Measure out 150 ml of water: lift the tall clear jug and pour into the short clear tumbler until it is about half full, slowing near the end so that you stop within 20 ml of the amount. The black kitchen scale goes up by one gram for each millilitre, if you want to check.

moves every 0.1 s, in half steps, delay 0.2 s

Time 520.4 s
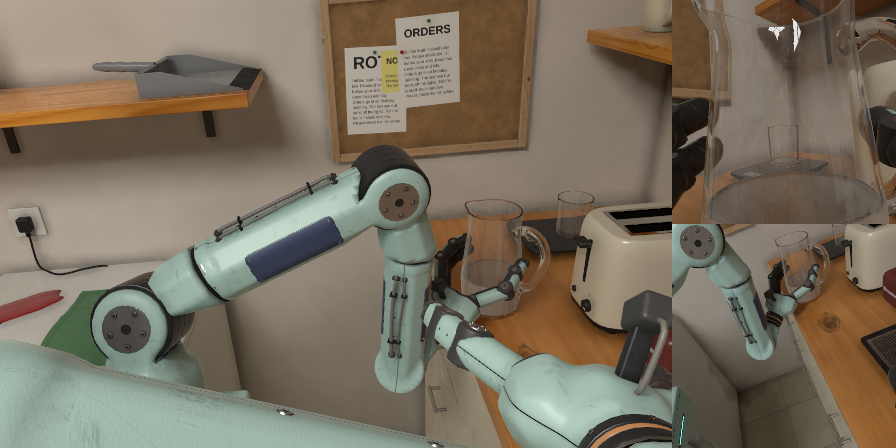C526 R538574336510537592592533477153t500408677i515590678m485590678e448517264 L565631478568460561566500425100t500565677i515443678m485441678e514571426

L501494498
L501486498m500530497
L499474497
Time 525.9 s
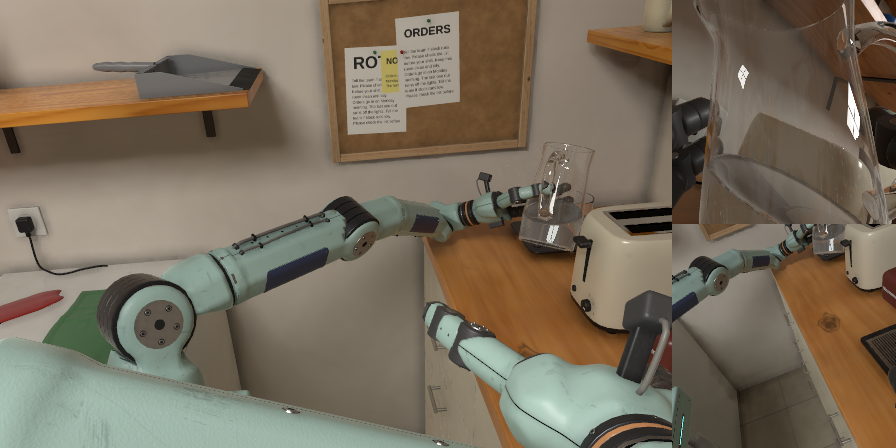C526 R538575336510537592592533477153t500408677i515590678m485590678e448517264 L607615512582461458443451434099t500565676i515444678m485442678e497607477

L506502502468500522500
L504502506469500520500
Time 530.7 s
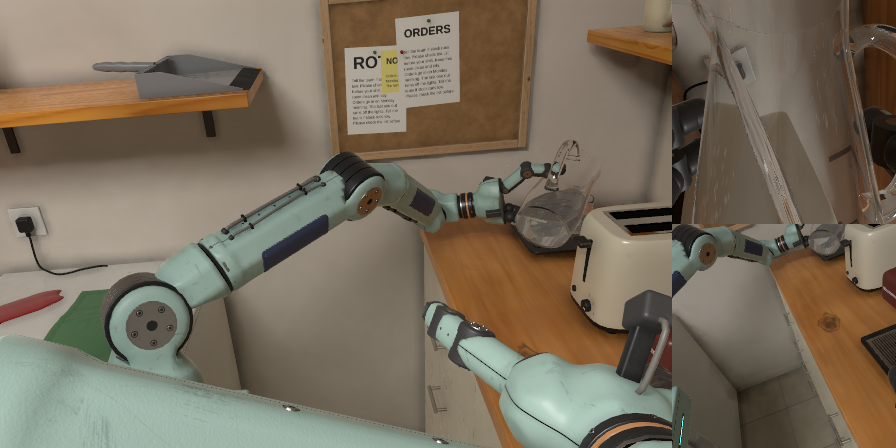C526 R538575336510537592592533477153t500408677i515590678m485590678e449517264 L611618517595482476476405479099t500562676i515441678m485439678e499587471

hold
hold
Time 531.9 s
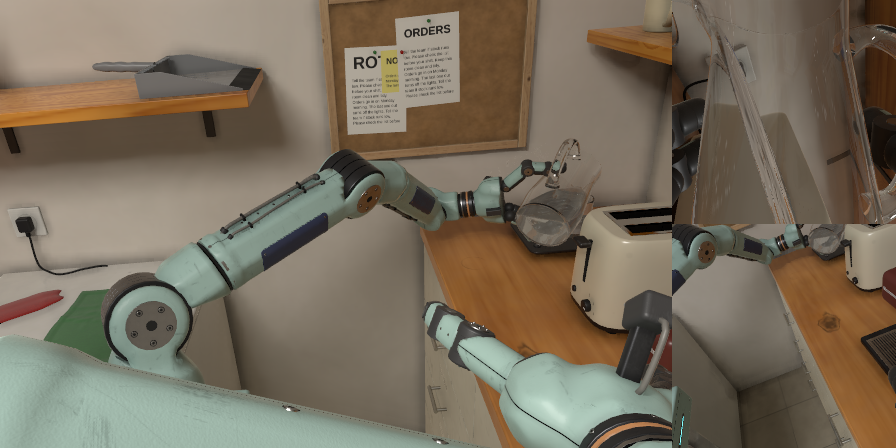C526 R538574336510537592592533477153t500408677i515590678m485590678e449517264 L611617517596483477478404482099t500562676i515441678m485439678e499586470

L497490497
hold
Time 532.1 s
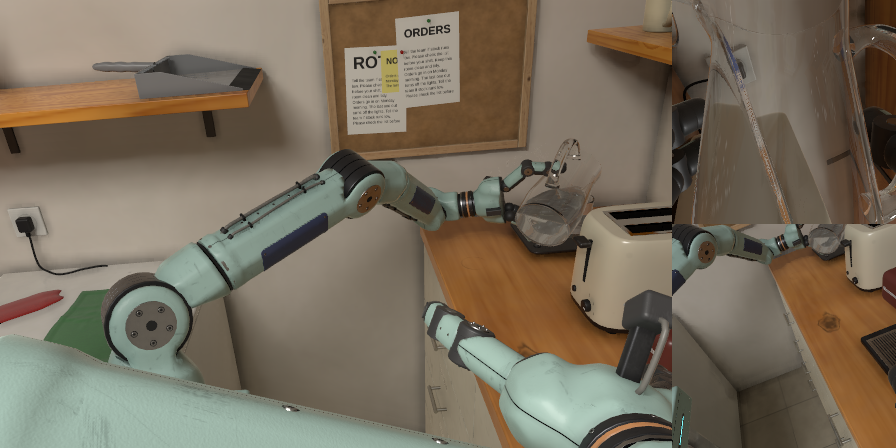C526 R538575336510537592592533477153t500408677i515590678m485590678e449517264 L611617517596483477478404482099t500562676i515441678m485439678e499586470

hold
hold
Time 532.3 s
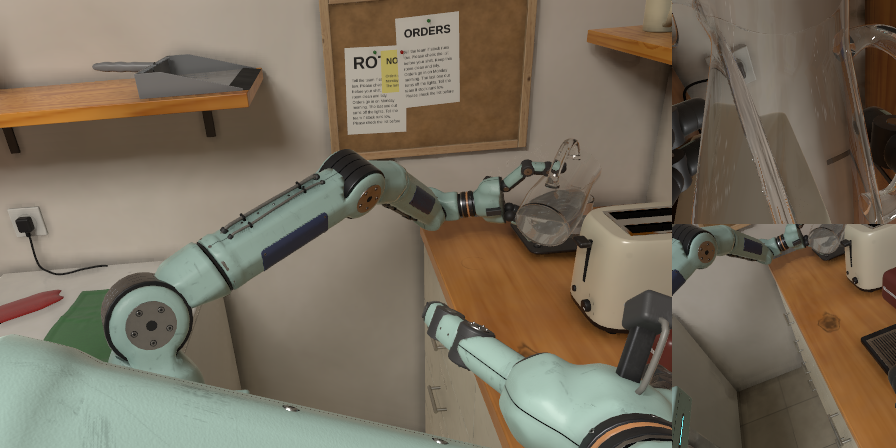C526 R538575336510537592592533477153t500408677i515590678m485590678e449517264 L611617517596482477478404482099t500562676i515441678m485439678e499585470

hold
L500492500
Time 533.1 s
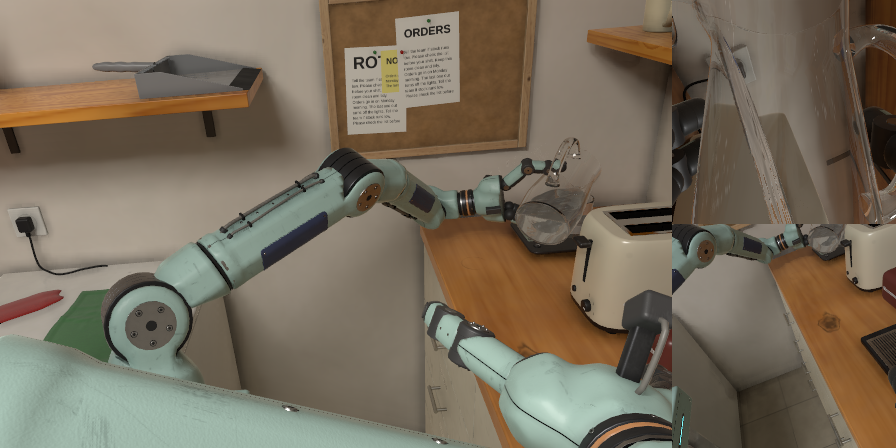C526 R538575336510537592592533477153t500408677i515590678m485590678e449517264 L611617517596483477479404482099t500562676i515441678m485439678e499585470

L499490497
L499490497
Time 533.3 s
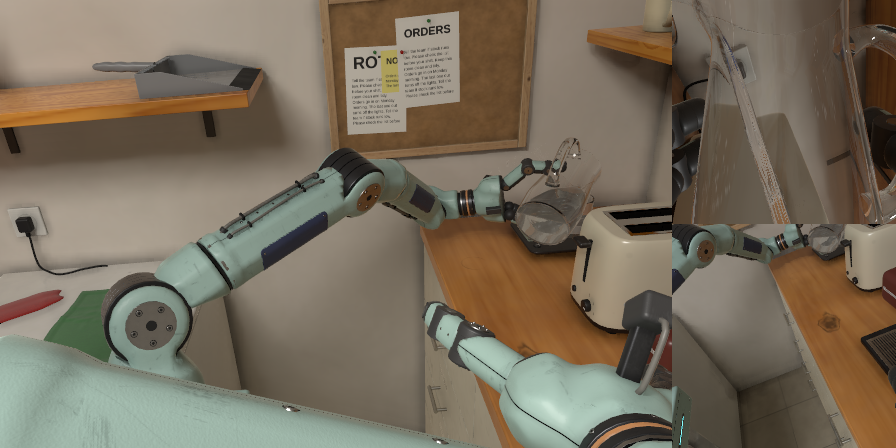C526 R538575336510537592592533477153t500408677i515590678m485590678e449517264 L611617517596483477479404483099t500562676i515441678m485439678e499585470

hold
hold
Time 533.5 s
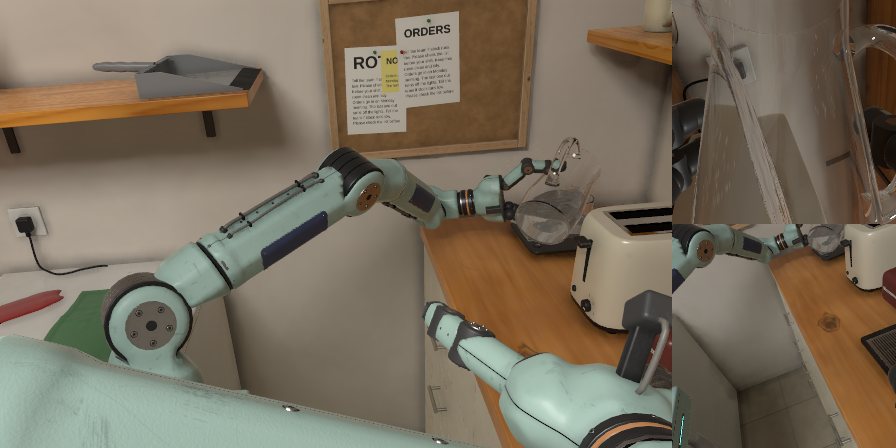C526 R538574336510537592592533477153t500408677i515590678m485590678e449517264 L611616517596483477479404484099t500562676i515441678m485439678e499584470

hold
hold
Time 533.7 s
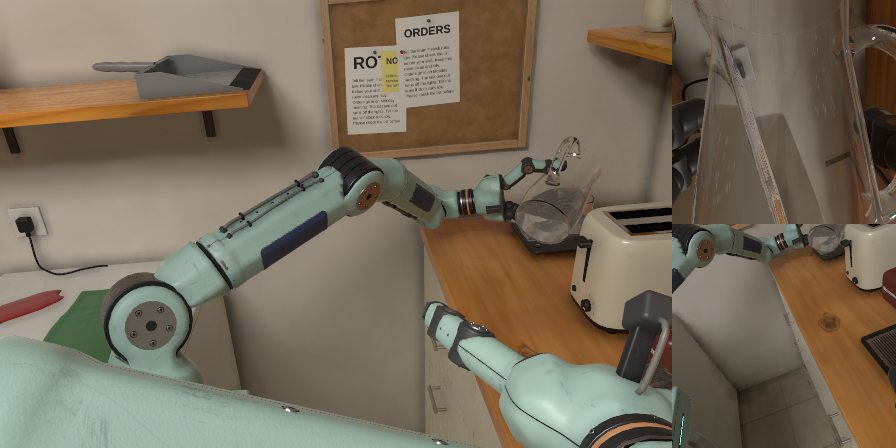C526 R538575336510537592592533477153t500408677i515590678m485590678e449517264 L611616517596483477479404484099t500562676i515441678m485439678e499584470

hold
hold
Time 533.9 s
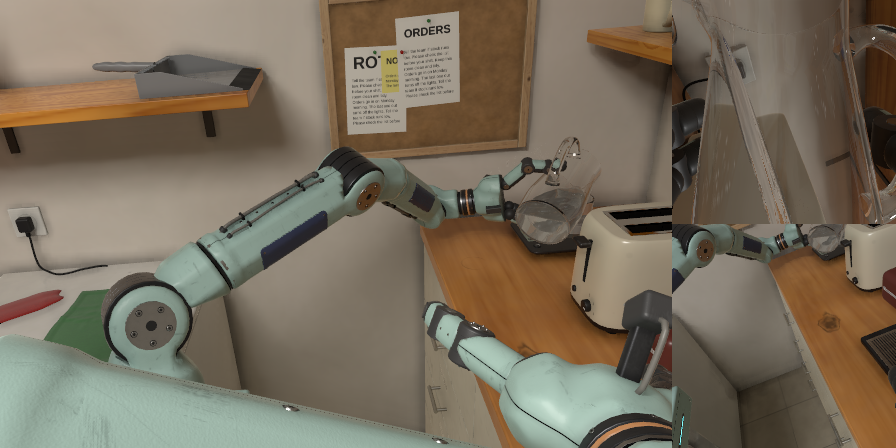C526 R538575336510537592592533477153t500408677i515590678m485590678e449517264 L611616517596483477479404484099t500562676i515441678m485439678e499584470

hold
hold
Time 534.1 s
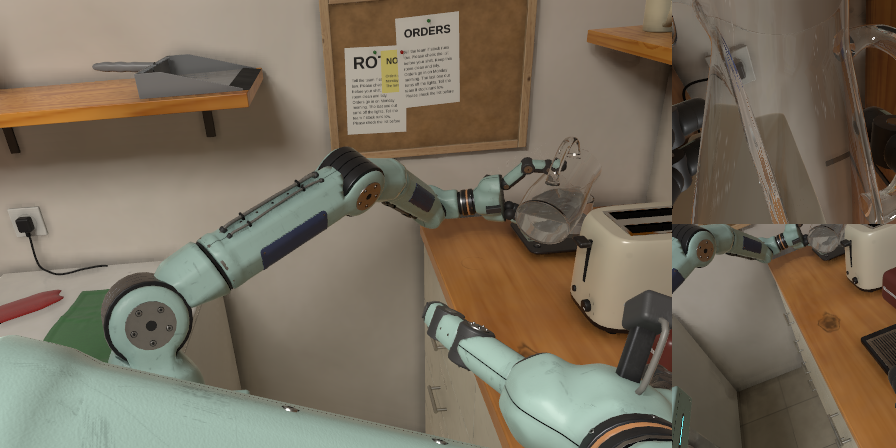C526 R538575336510537592592533477153t500408677i515590678m485590678e449517264 L611616517596483477479404484099t500562676i515441678m485439678e499584470

hold
hold
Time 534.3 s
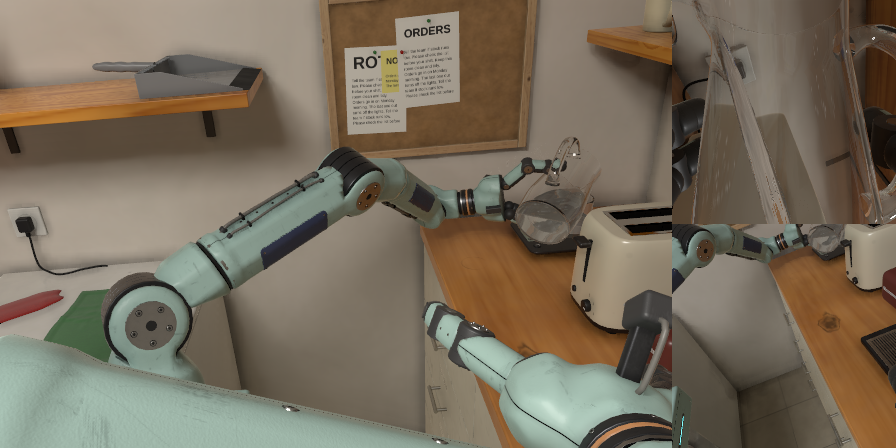C526 R538575336510537592592533477153t500408677i515590678m485590678e449517264 L611616517596483477479404484099t500562676i515441678m485439678e499584470

hold
hold
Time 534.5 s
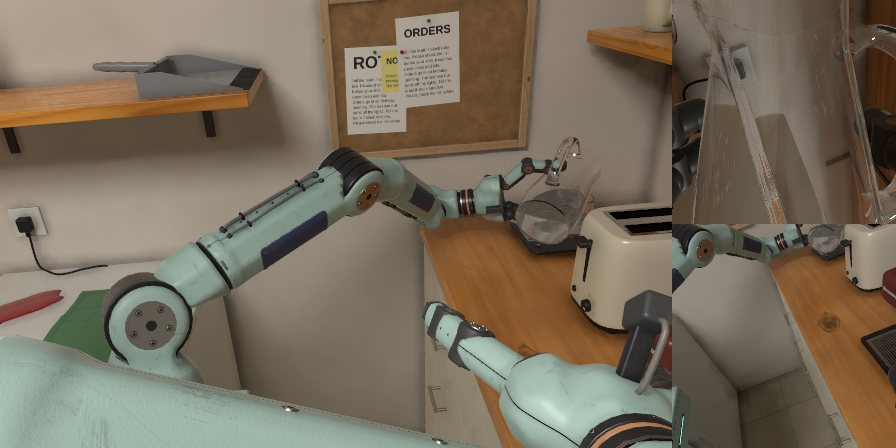C526 R538574336510537592592533477153t500408677i515590678m485590678e449517264 L611616517596483477479404484099t500562676i515441678m485439678e499584470

hold
hold
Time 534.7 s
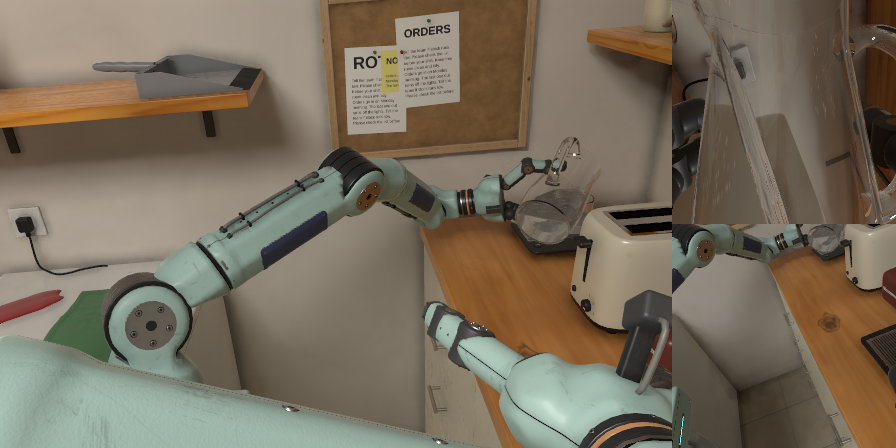C526 R538575336510537592592533477153t500408677i515590678m485590678e449517264 L611616517596483477479404484099t500562676i515441678m485439678e499584470

hold
hold
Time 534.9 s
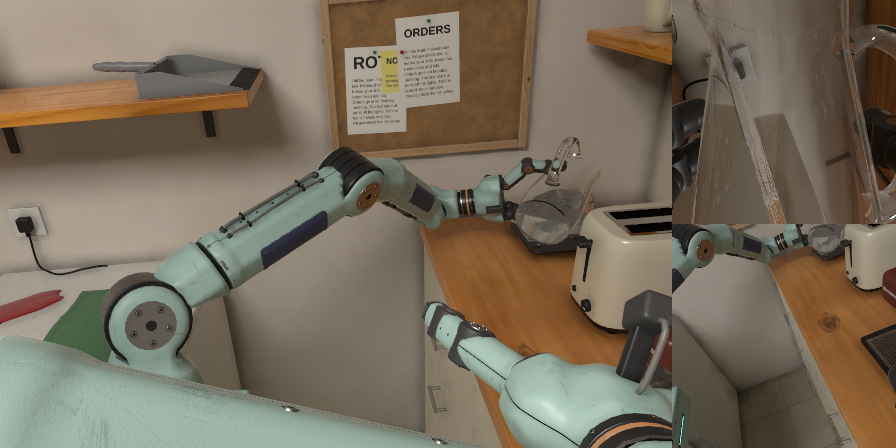C526 R538574336510537592592533477153t500408677i515590678m485590678e449517264 L611616517596483477479404484099t500562676i515441678m485439678e499584470

hold
hold
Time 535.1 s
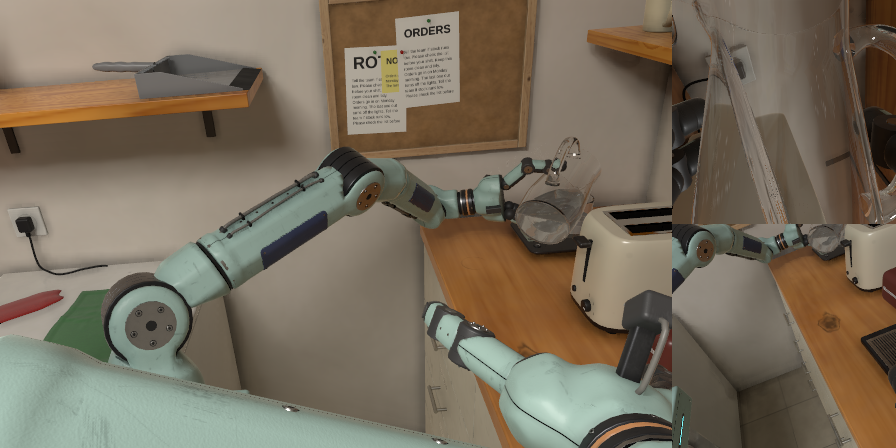C526 R538574336510537592592533477153t500408677i515590678m485590678e449517264 L611616517596483477479404484099t500562676i515441678m485439678e499584470

hold
hold
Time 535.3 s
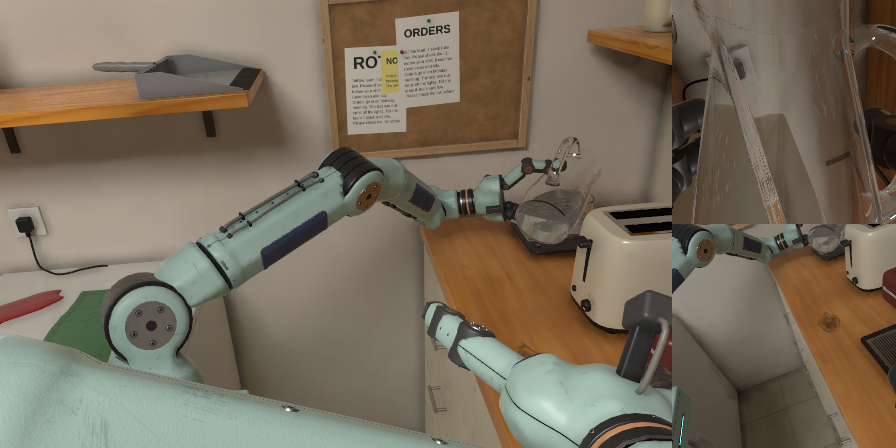C526 R538574336510537592592533477153t500408677i515590678m485590678e449517264 L611616517596483477479404484099t500562676i515441678m485439678e499584470

hold
hold
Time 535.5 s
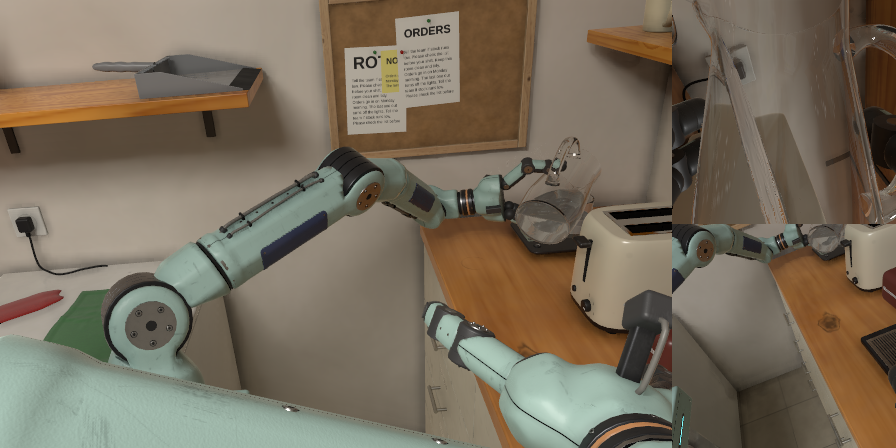C526 R538575336510537592592533477153t500408677i515590678m485590678e449517264 L611616517596483477479404484099t500562676i515441678m485439678e499584470

hold
hold
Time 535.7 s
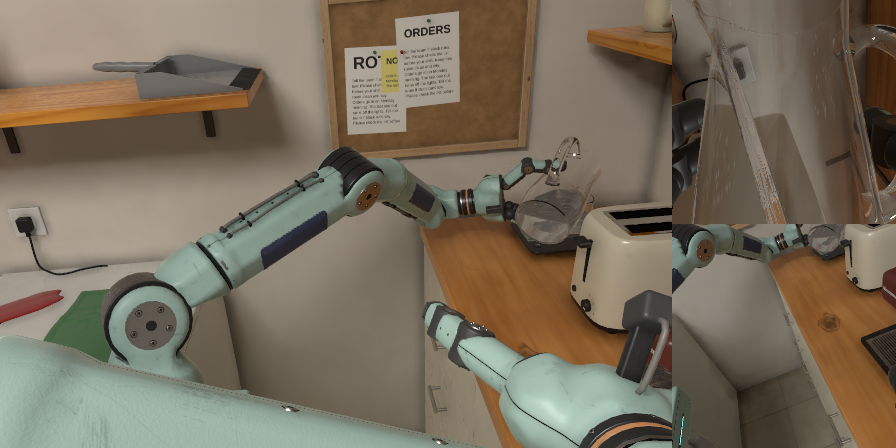C526 R538574336510537592592533477153t500408677i515590678m485590678e449517264 L611616517596483477479404484099t500562676i515441678m485439678e499584470

hold
hold
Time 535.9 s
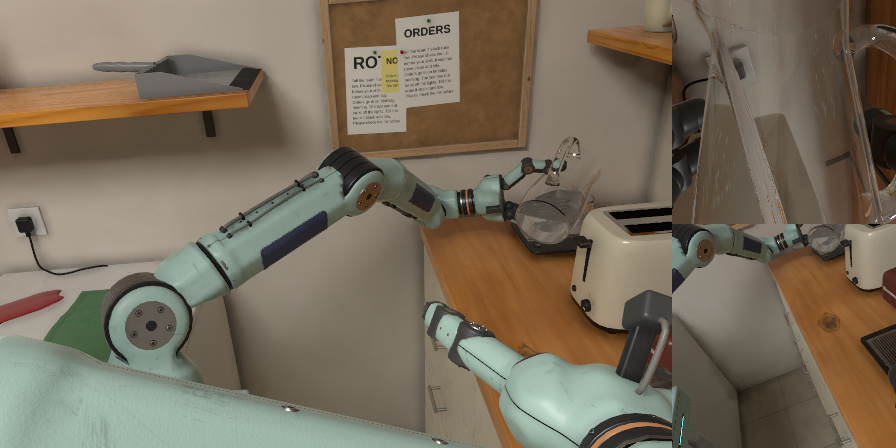C526 R538574336510537592592533477153t500408677i515590678m485590678e449517264 L611616517596483477479404484099t500562676i515441678m485439678e499584470

hold
hold
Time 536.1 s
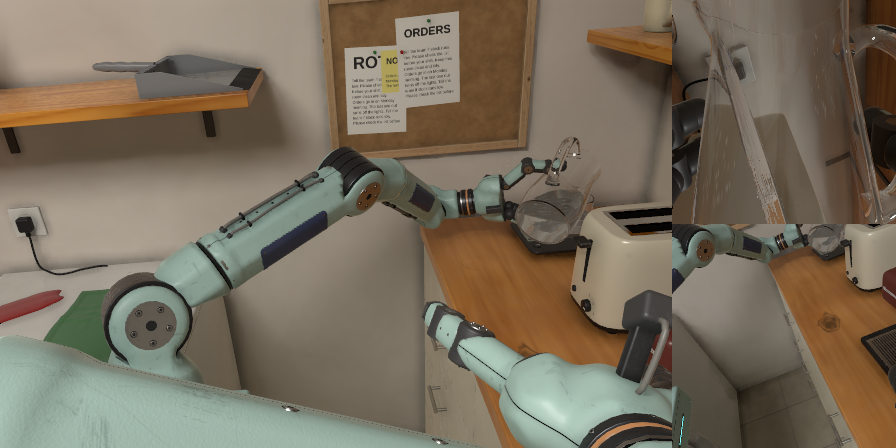C526 R538574336510537592592533477153t500408677i515590678m485590678e449517264 L611616517596483477479404484099t500562676i515441678m485439678e499584470

hold
hold
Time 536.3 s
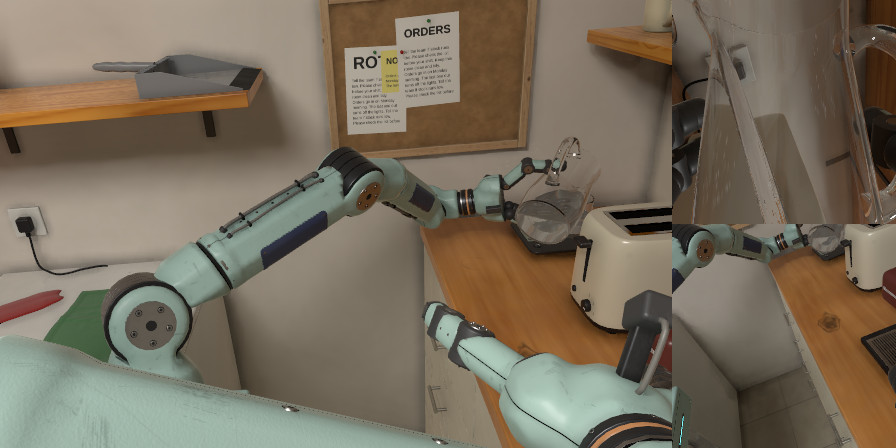C526 R538574336510537592592533477153t500408677i515590678m485590678e449517264 L611616517596483477479404484099t500562676i515441678m485439678e499584470

L500492500495500502500
L500490500
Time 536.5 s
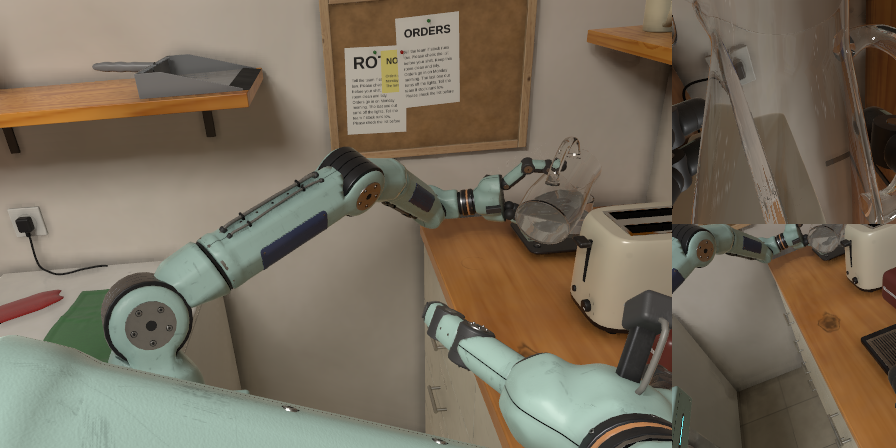C526 R538574336510537592592533477153t500408677i515590678m485590678e449517264 L611616517596483477479404484099t500562676i515441678m485439678e499584470

hold
hold
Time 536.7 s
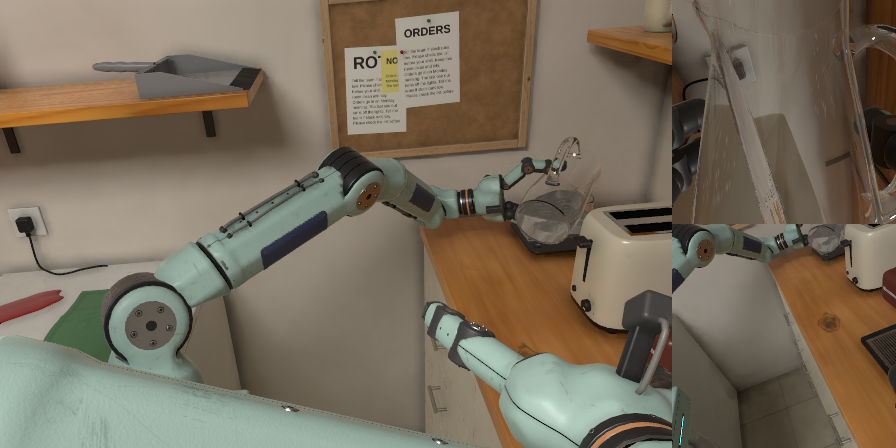C526 R538575336510537592592533477153t500408677i515590678m485590678e449517264 L611616518596484477480403485099t500562676i515441678m485439678e499584470

L499494497
hold
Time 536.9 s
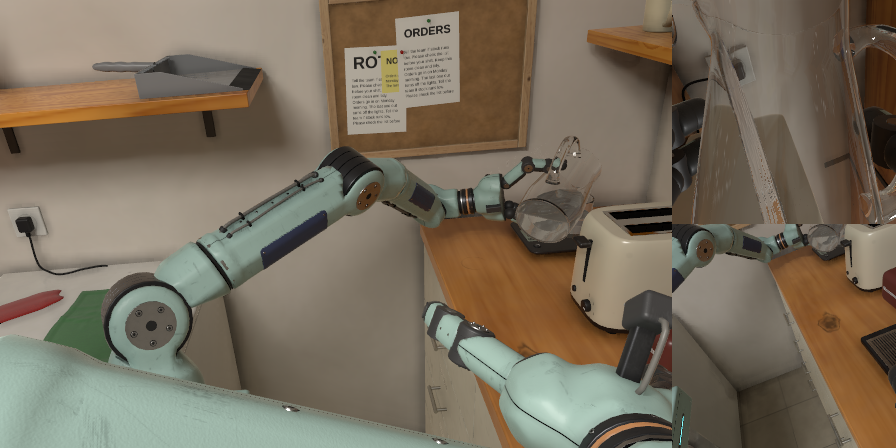C526 R538574336510537592592533477153t500408677i515590678m485590678e449517264 L611616518596484477480403485099t500562676i515441678m485439678e499584470

hold
hold
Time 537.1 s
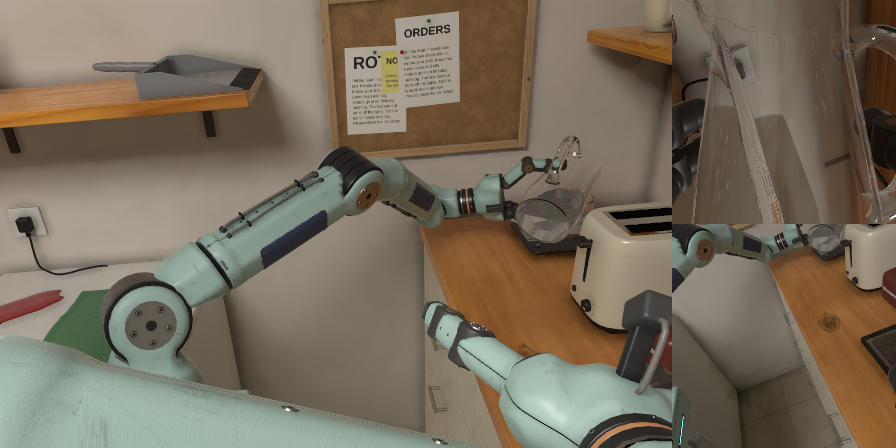C526 R538575336510537592592533477153t500408677i515590678m485590678e449517264 L611616518596484477480403485099t500562676i515441678m485439678e499584470

hold
L497498497503500499500
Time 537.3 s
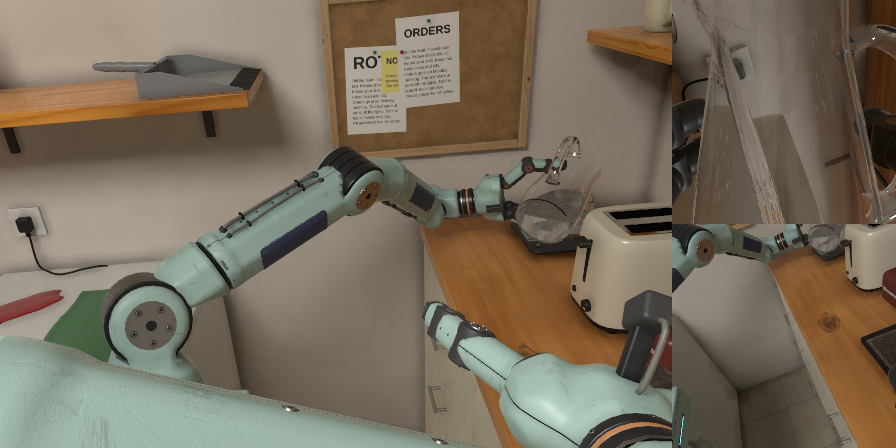C526 R538574336510537592592533477153t500408677i515590678m485590678e449517264 L611616518596484477480403485099t500562676i515441678m485439678e499584470

L496502494508500495500
L494508493515500488500
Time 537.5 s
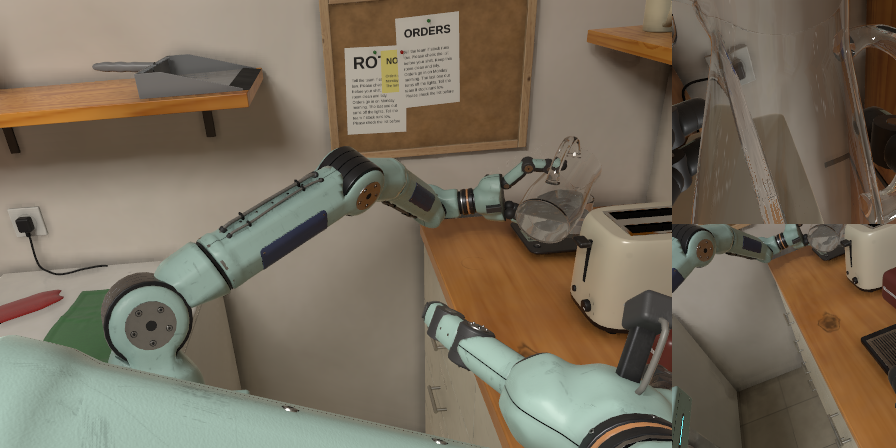C526 R538574336510537592592533477153t500408677i515590678m485590678e449517264 L611616518596483477480403484099t500562676i515441678m485439678e499584470

L495506492521500482500
L493504491527500480500
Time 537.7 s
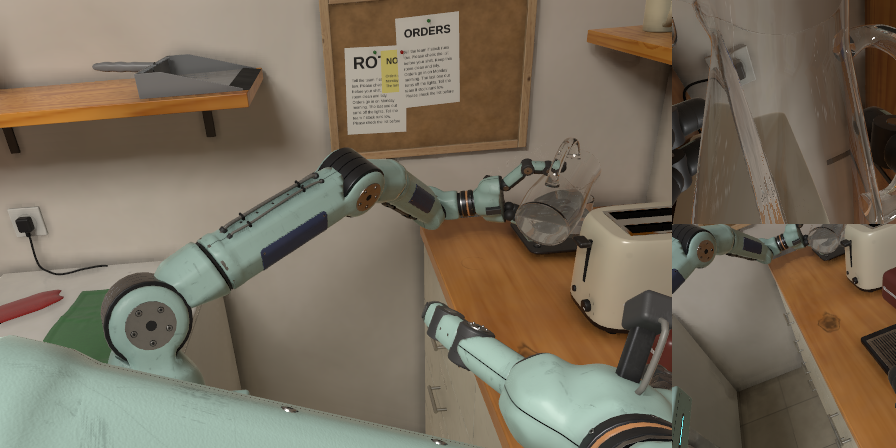C526 R538574336510537592592533477153t500408677i515590678m485590678e449517264 L611617517595482476476405479099t500562676i515441678m485439678e499587471

L493496491527500478500
L492488488527500480500
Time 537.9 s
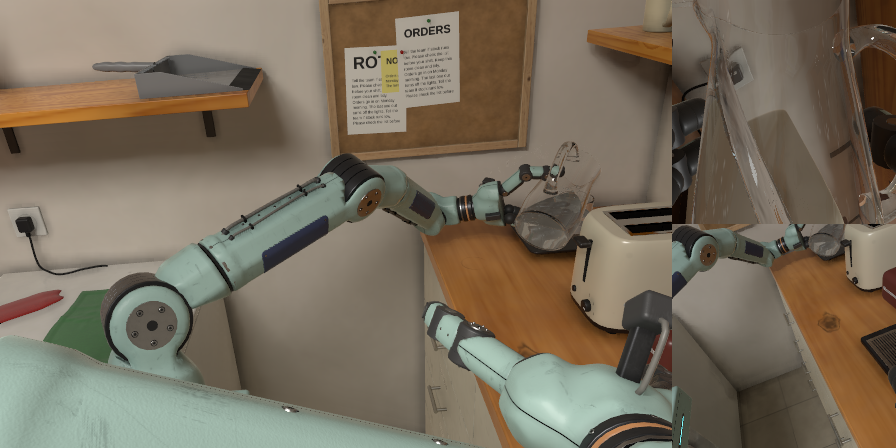C526 R538574336510537592592533477153t500408677i515590678m485590678e449517264 L610619516594477474470410470099t500562676i515441678m485439678e499591472

L492484488527500480500
L492480486527500480500
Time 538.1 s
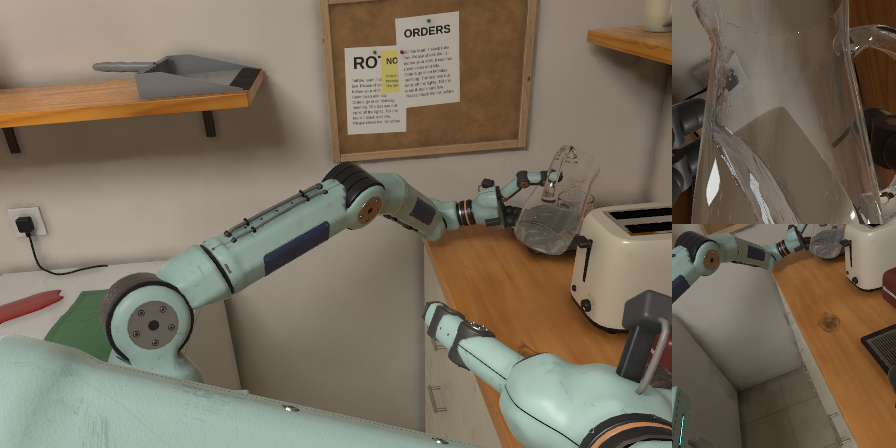C526 R538574336510537592592533477153t500408677i515590678m485590678e449517264 L609619515592472471462417460099t500562676i515441678m485439678e499594473

Re502500501 L493480489527500480500e500534504
L495480492527500480500
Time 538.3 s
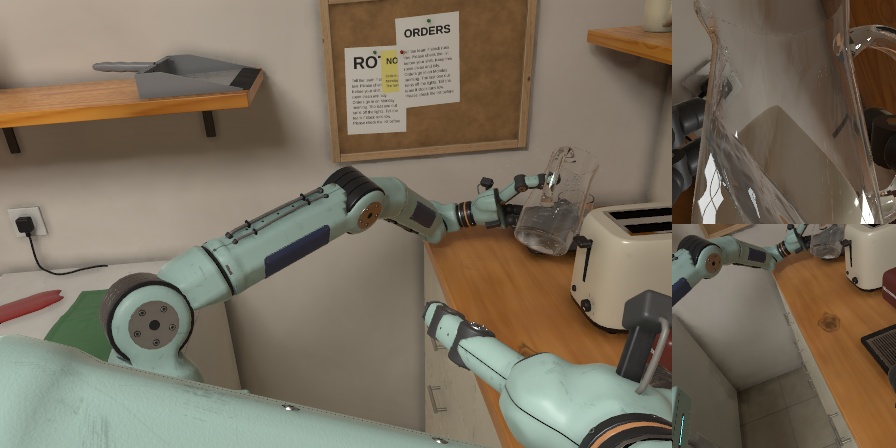C526 R538574336510537592592533477153t500408677i515590678m485590678e449517264 L608617514589469468456425451099t500562676i515441678m485439678e499597474

L495486492527500480500
L496484494525500479500
